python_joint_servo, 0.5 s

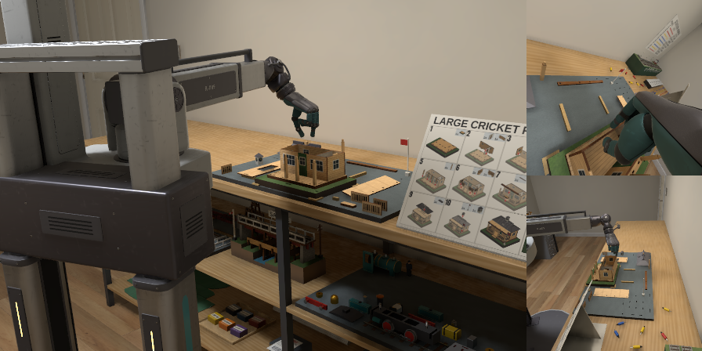R joints 4 89 132 -36 -83 80, 687 -147 157, -2 0 -100, 15 -99 0, 5, tips 15 31 122, 15 64 123, 7 36 86, -8 32 77, -18 32 70. Torso joints 715. Base. Camera -1056 -818 550, 87 42 -27, 42 -91 -5
arm.servo_j([0.065, 1.559, 0.132, -0.636, -1.449, 1.388])
arm.gripper.move(0.005)
arm.move_thumb(0.015, 0.031, 0.122)
arm.move_index(0.015, 0.064, 0.123)
arm.move_middle(0.007, 0.036, 0.086)
arm.move_ring(-0.008, 0.032, 0.077)
arm.move_little(-0.018, 0.032, 0.070)
torso.move(0.715)
base.move(0.000, 0.000, 0.000)

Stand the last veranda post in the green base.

arm.servo_j([0.111, 1.535, 0.178, -0.551, -1.179, 1.050])
arm.move_ring(-0.008, 0.032, 0.078)
